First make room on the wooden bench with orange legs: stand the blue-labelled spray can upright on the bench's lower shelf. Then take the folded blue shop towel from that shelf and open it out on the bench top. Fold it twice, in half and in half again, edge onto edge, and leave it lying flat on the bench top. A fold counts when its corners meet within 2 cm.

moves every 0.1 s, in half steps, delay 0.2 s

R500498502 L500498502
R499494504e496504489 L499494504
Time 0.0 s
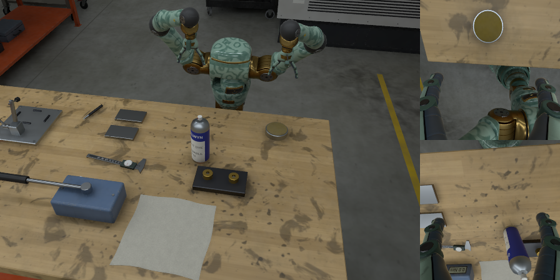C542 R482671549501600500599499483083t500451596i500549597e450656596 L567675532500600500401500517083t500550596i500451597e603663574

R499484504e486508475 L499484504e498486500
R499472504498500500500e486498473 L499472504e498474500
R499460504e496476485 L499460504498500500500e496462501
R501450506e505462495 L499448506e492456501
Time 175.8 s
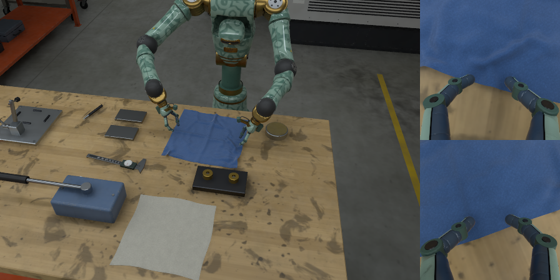C542 R466728521543587474451498413028t500480596i500519597e435677593 L530728502454589500505502600028t500519596i500481597e575686560

R505500517505478507500 L503500518501518496500
R504500509
L501500506
R500498502500500500500
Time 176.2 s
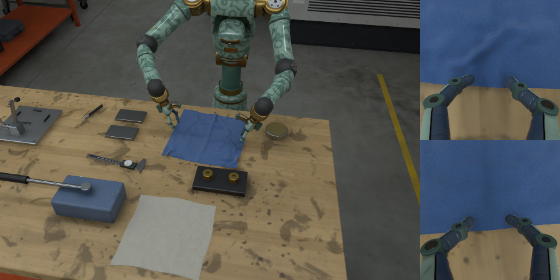C542 R467729527540591488473500404028t500480596i500519597e435676592 L530729507460591510525500597028t500519596i500481597e575686560

R500498502
hold
R502500502
R501510504e503498493 L502508502
R497520505500498502500 L502520502
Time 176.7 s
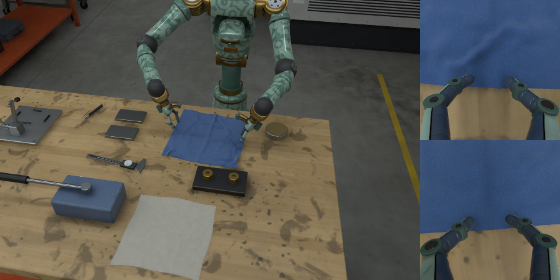C542 R467729527540591489474500403028t500480596i500519597e435676592 L530729508460591511525500597028t500519596i500481597e576686560

R496526503 L500526502
R498528502 L500526502
R498520502 L503520504
R500510502 L503512504
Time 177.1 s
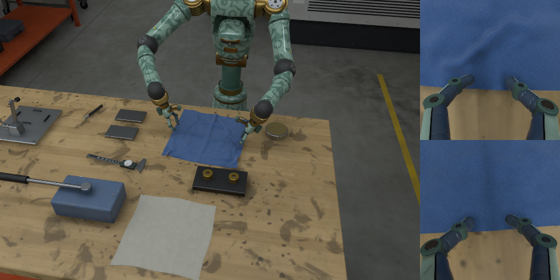C542 R466733527539591490475500403028t500480596i500519597e436676591 L531733508460591511525500597028t500519596i500481597e574686560

R503504504
L502502502500500498500
hold
hold
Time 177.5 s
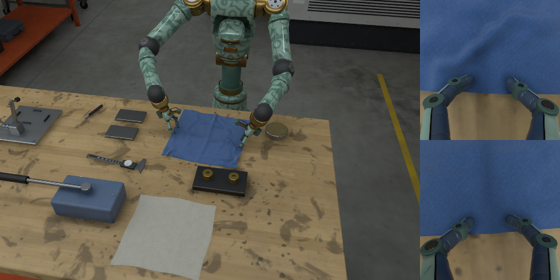C542 R466736527539591490475500403028t500481596i500520596e437678591 L531736508460591510525500597028t500519596i500481596e573687561

Rt500504501i500496501 Lt500495500i500504500
hold
Ri500496500 L501502504
R500502502t500505500i500495500 Lt500495500i500504500
Rt500506500i500494500 Lt500495500i500504500
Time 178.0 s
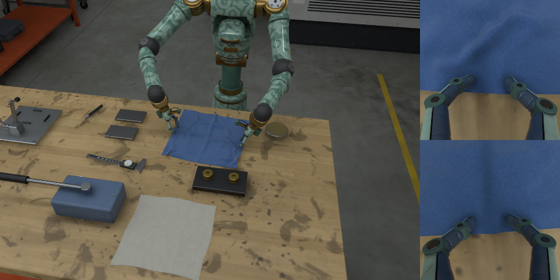C542 R466736527539591490475500403025t500483597i500518597e437678591 L531736507461592510525500597023t500517596i500483596e573686560

hold
Rt500506500i500495500 Lt500495500i500504500
Rt500506500i500495500 Lt500496500i500504500
Rt500506500i500495500 Lt500496500
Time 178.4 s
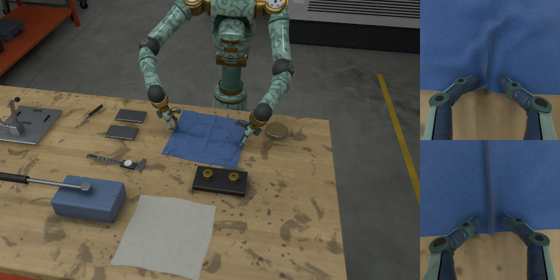C542 R466736527539591490475500403014t500488597i500513597e437678591 L531736508461592511525500597015t500512596i500487596e573686560

Rt500505500i500495500 Lt500496500i500504500
Rt500505500i500495500 Lt500496500
Rt500506500i500494500 Lt500496500i500504500
Rt500506500i500494500 Lt500496500i500504500
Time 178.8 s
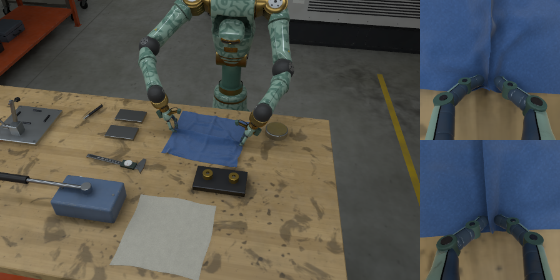C542 R466736527539591490475500403004t500493597i500508597e437678591 L531736508461592511525500597008t500508596i500490596e573686560

Rt500506499i500493499 Lt500496500
Rt500505497i500493497 Lt500495500i500505500
Rt500511494i500484492 Lt500495500
Rt500516491i500477487 Lt500495500i500506500
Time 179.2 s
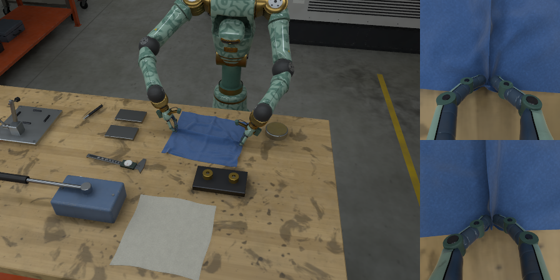C542 R466735527539591490475500403000t500496598i500507598e437677591 L531735508461592510525500597003t500505597i500491597e573686560

Rt500518490i500476485 Lt500497498i500505498
L501504504500500500500t500491495i500514493
Rt500517490 Lt500485491i500522487
Lt500484491i500523487
hold
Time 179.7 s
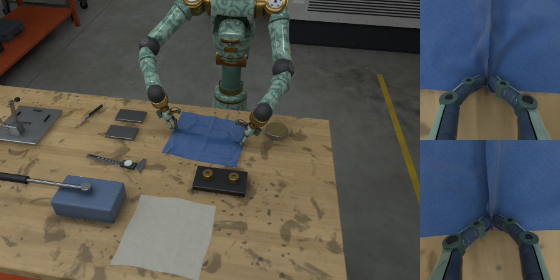C542 R466735527539591490475500403000t500496597i500506598e437678591 L531735507461591510525500597000t500503597i500492597e573686560

hold
R501492504 L501490504
R501478504 L501476506
R500454502t500515492i500479488 L504454509t500486492i500520489
R500436502t500511495i500484493 L505438513t500490495i500515493
R501428504t500510496i500486494 L505428515500502502500t500491496i500513495
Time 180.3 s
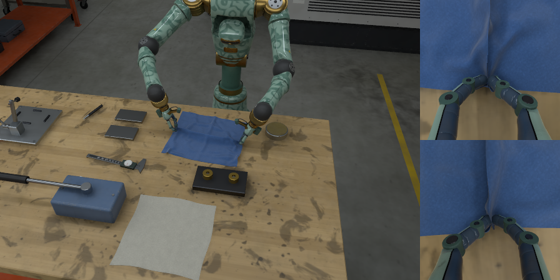C542 R466734527539591490475500403000t500496597i500506598e436677591 L530733508461592510525500597000t500503597i500493597e574687561

R501426506500498498500 L503426518
R502422512499496494500 L506422523503502506500
R503416516499494492500 L507416529503502507500
R504414520500492490500 L508414533502502510500
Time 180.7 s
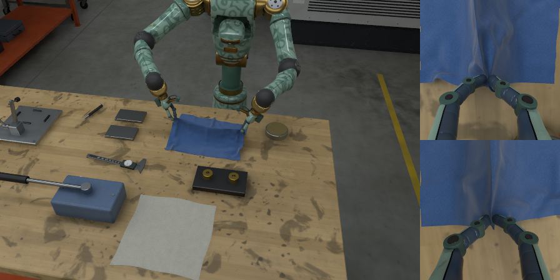C542 R465719527540591490475500403000t500496598i500507598e432671593 L531719510460591511526500597000t500503597i500492598e580685561

R504418520500490490500 L508420533502502510500e526484497
R503436516499492492500 L507436527503502507500e525478493
R504456509499494496500 L506456519503502506500e521478492
R503478506 L504478509
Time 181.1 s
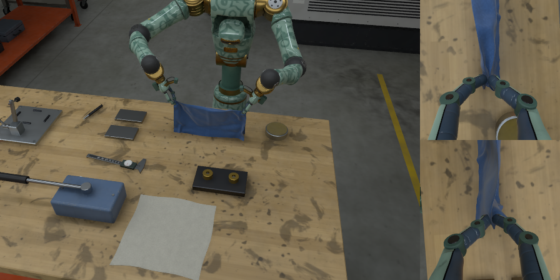C542 R466702531546588492481501402000t500497598i500507598e428666595 L532702517455588513528500596000t500503597i500492598e586683561

L503492504
hold
hold
hold
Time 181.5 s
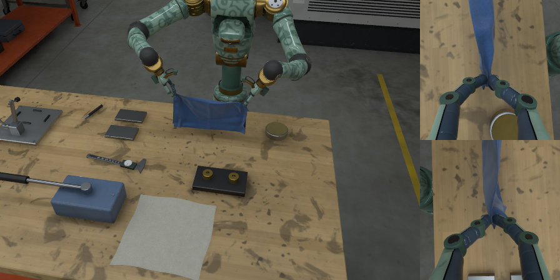C542 R466696532548587493484501401000t500497598i500507598e427664595 L533696519453587515528499596000t500503597i500492598e589681560

hold
hold
R500500502
hold
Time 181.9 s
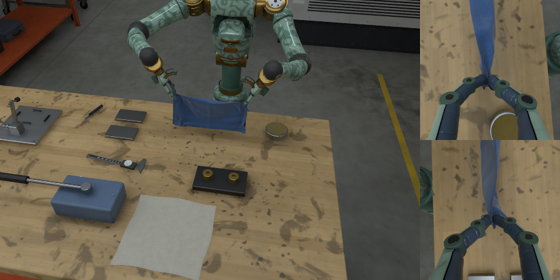C542 R466696532548587493483501401000t500497598i500507598e427664595 L533696519453587515528499596000t500503597i500492598e589681560

hold
hold
hold
hold
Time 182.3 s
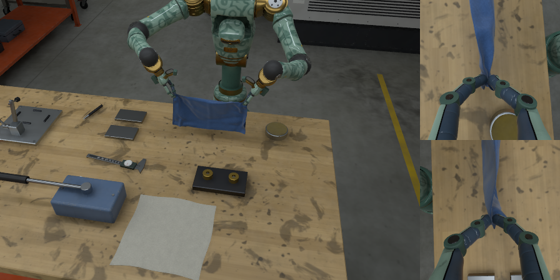C542 R466696532548587493483501401000t500497598i500507598e427664595 L533696519453587515528499596000t500503597i500492598e589681560

hold
hold
hold
hold
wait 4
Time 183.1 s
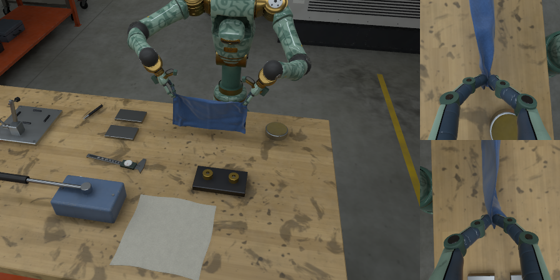C542 R466696532548587493483501401000t500497598i500507598e427664595 L533696519453587515528499596000t500503597i500492598e589681560

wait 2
R505498515500498498500 L503498516500502502500
R506498531499496494500 L506498531501502504500
R510496551499494492500 L512496553501504506500
R513496569498490490500 L515496570504506509500
R515496581498488488500e474484558 L517496582504506511500
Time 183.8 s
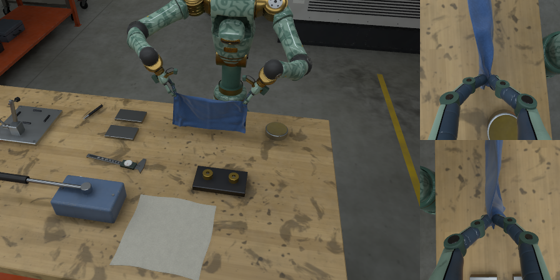C542 R467696533549587493484501401000t500497598i500507598e426664598 L533696521452587515529499596000t500503597i500492598e590682562

R516496585500488488500 L518496586504506511500
R516496587500488488500 L518498588504506511500
R516496585500488488500 L518498588504506511500
R516496585500488488500 L518496586504506511500
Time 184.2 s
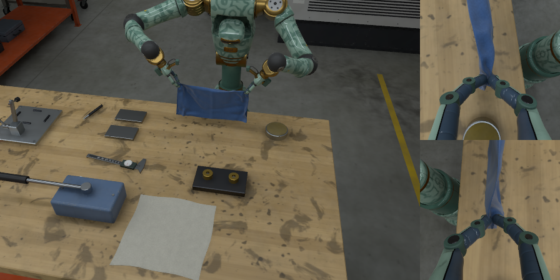C542 R469695551557582497493501400000t500497598i500507598e420661610 L536695538446582519533500594000t500503597i500492598e599686572

R516496585498488488500 L518496586504508511500
R513496581498488488500 L517498582504508509500
R514498573500490490500 L516500574504506509500
R511502559501494494500 L513502559
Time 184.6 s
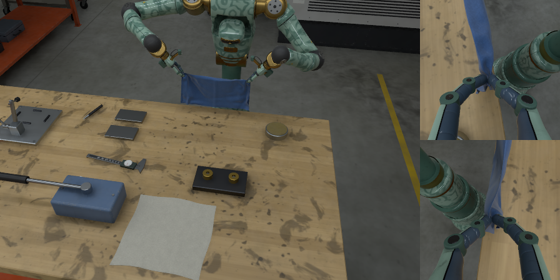C542 R472695566563577501500501400000t500497598i500507598e417654624 L539695555441577523537500593000t500503597i500492598e609688584

R508506543499496496500 L510506543503502504500
R505520528 L505520528
R503538518 L503538518e502512532
R502556510 L504556509e498518533
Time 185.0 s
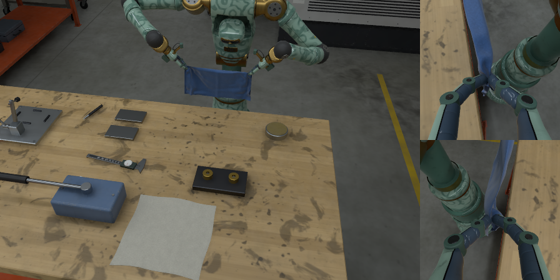C542 R475695581568573504507500400000t500497598i500507598e416646632 L542695570438573527540500591000t500503597i500493598e616686594

R503568504 L503570504
R501572496 L500574498
R498570488500502502500 L498570488498498498500
R495562471501504506500 L495560471497496494500
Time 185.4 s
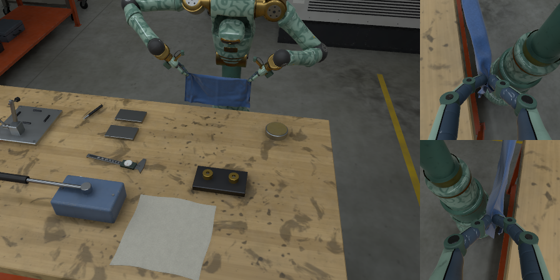C542 R475707584568573505507500400000t500497598i500507598e416650631 L542707572438573528541500591000t500503597i500493598e616689601

R493550450500506510500 L491550453496494491500
R490540435500508512500 L488542435496492489500
R488536427501508514500e517542448 L486536425495490487500
R488530423501510514500 L486530423495490487500
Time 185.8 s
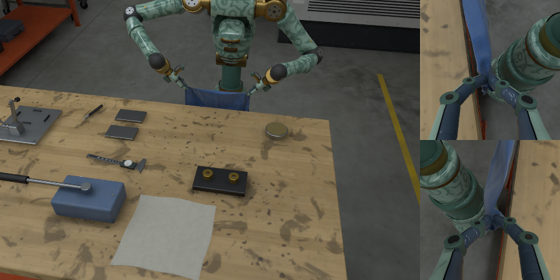C542 R474720577566575503504500400000t500497598i500507598e418661625 L541720566440576525538500592000t500503597i500493598e611693600

R487524421499510516500 L485524421495490485500
R487518421499510516500 L485518421495490485500
R487514419501512518500 L485514419493488483500
R489512417501512518500 L485512417493488483500
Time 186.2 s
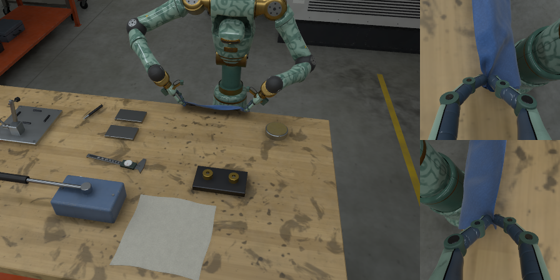C542 R471727562559581500498501400000t500497598i500507598e422669614 L539727551445581520532499595000t500503597i500493598e601697589

R489510417501512518500 L483512418495488483500
R489510421501512518500 L483510422495490485500
R488510425499510516500 L486510425495490487500
R490508435498508513500 L488508437496492489500
